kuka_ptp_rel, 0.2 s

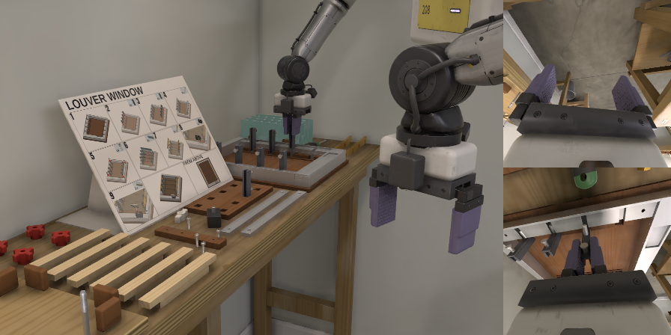R joints 7 95 -61 103 80 -37 -42, 247 -590 92, 0 0 -100, -83 55 0, 14. L joints 36 92 -70 136 65 -66 85, 267 403 198, 0 0 -100, -58 82 0, 94. Torso joints 586. Base. Camera 527 1003 453, -10 -95 -28, -99 10 0

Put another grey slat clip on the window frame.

R: PTP_REL {A1 -0.11, A2 -0.60, A3 -0.04, A4 -0.56, A5 -0.30, A6 0.08, A7 -0.01}
R: GRIP(8.9)
